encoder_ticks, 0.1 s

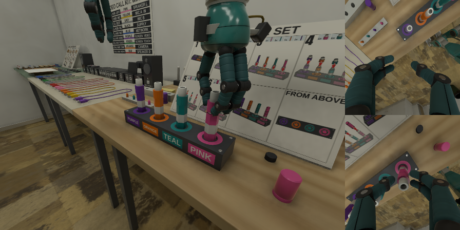R joints 124 12 -90 74 -73 77 28, 417 161 118, 0 0 -100, -55 -84 1, 31, tips 0 -25 146, 12 23 146, -12 24 147. L joints 115 114 -85 113 -71 95 -106, 370 449 243, 0 0 -100, -64 -77 0, 36, tips 0 27 145, 12 -26 147, -12 -26 147. Torso joints 436. Base. Head 40 25. Camera 174 59 206, 70 58 -42, 64 -77 0
3461,2187,1023,2892,1223,2923,2366,31,0,-25,146,12,23,146,-12,24,147,3362,3343,1078,3329,1241,3129,842,36,0,27,145,12,-26,147,-12,-26,147,436,0,0,2048,2502,2328

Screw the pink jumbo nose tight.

3443,2186,1047,2895,1194,2942,2064,31,0,-25,146,12,23,146,-12,24,146,3361,3343,1078,3328,1241,3128,842,35,0,26,146,12,-27,147,-12,-25,147,436,0,0,2048,2501,2327
